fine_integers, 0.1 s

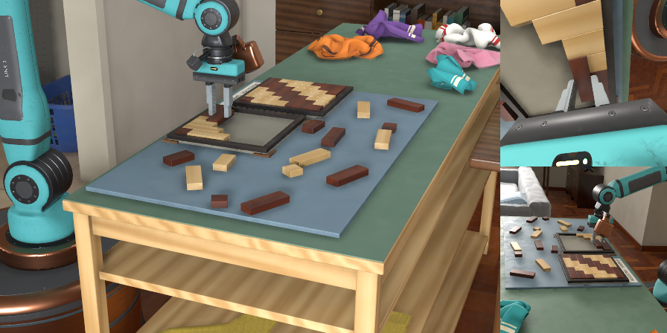R 556 -44 42, 0 1 -100, -97 24 0, 29. Camera 938 -1744 612, -17 91 -38, 98 18 -1
55622,-4403,4181,-19349,24699,53,2860

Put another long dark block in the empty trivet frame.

55598,-4398,4136,-19426,24709,60,1862
